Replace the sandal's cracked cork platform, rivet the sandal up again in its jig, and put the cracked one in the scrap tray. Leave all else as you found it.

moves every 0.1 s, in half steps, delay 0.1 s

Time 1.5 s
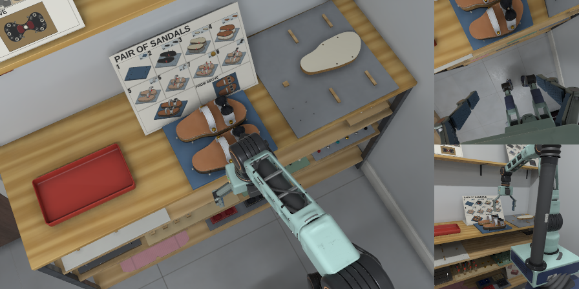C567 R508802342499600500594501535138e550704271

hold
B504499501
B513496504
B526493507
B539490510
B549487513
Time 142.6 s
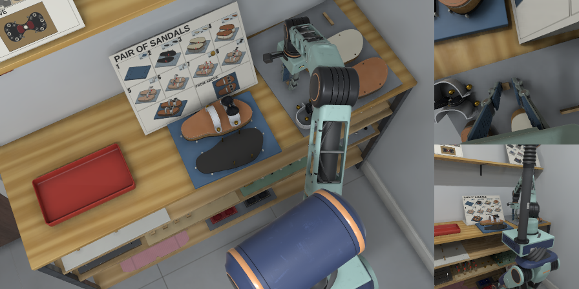C567 R546850456501600499453501588030e556734382

R501490498500500500520
R503474499500500500540
R510460507500498500540
R517454514499496502540
R526454525499492502540
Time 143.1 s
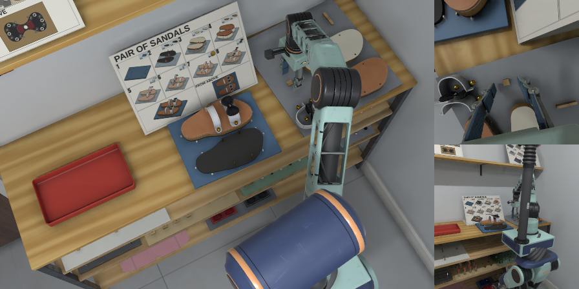C567 R547844456500600499452501588066e556732380

R535460531500488500540
R543476532500490500531
R546488532
R551498532500498500500
R548502533
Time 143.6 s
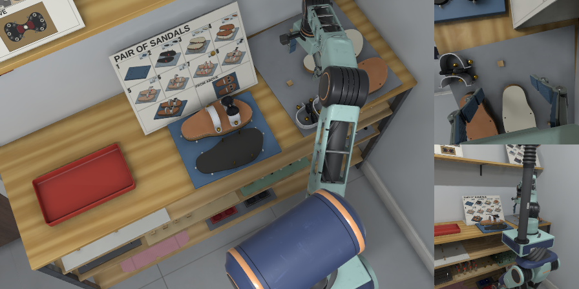C567 R558836465500600499446501584119e561735382

R551502535
R548500535
R548500535
R548504533
R547514527
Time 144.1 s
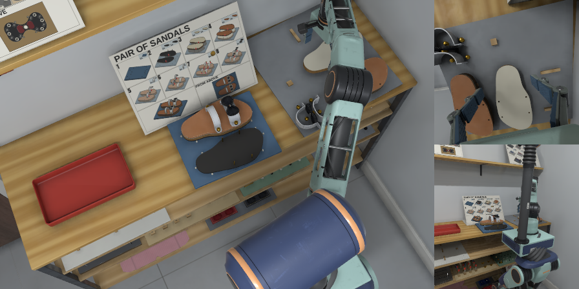C567 R572836474500600499445501584118e566745388

R543526522
R532528517
R521524512
R510514507
hold
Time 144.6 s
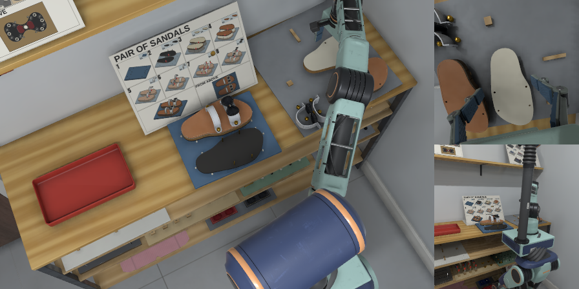C567 R581842479500600498445501584118e570756393

hold
hold
hold
R501502503
R502506504
R504510505
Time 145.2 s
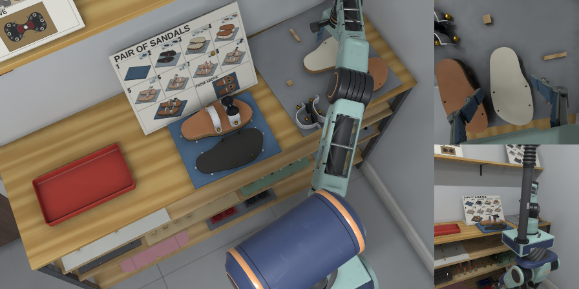C567 R581843479500600499445501584118e570756394

R503510507
R503510507501500498500
R501510506
R501510503
R502510504
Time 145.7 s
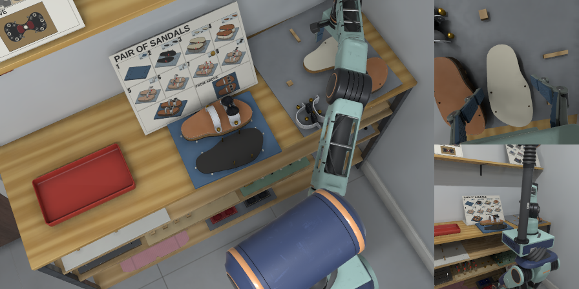C567 R581845480501600499445501584118e570759395

R502510504
R502510501
R500508500
R500504500
hold
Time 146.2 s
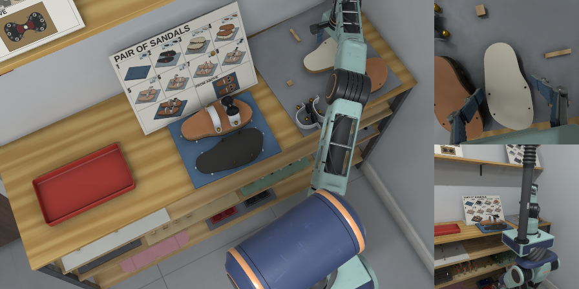C567 R582848481501600499445501584118e570761396

hold
R500500500500500500474
hold
hold
hold
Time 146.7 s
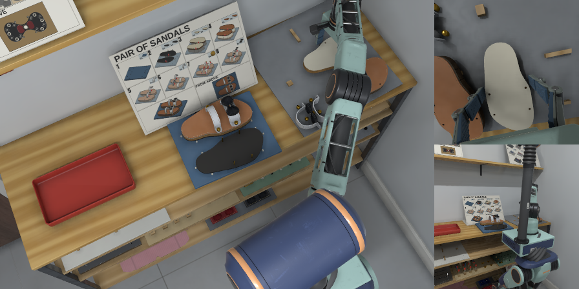C567 R582848481501600499445501584105e570761396

hold
hold
hold
hold
R500494500
R500486500
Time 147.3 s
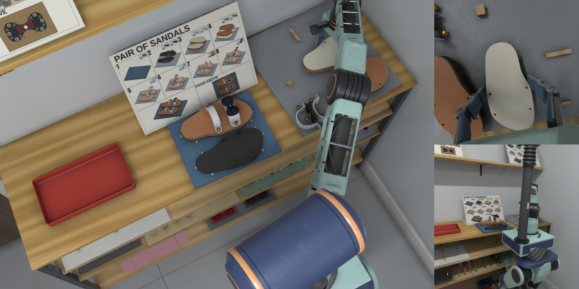C567 R582848481501600500445501584104e570761396

R500478500
R500476500
R499474502
R499474502
R499478502
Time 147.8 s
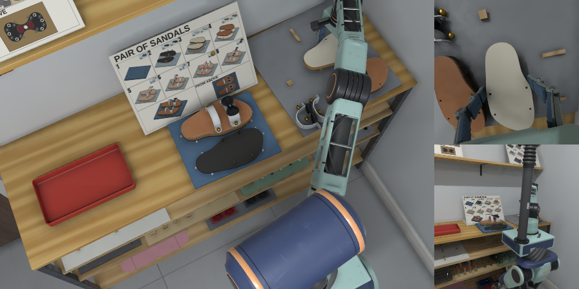C567 R582843481501600499445501584104e570759395

R499486502
hold
R500498500
hold
hold
R499486494
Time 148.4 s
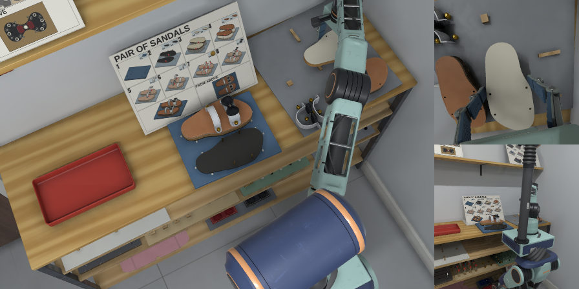C567 R582840481501600499445501584104e569759395

R495472487
R492456480
R488450472
R482460459498502499500
R477480448
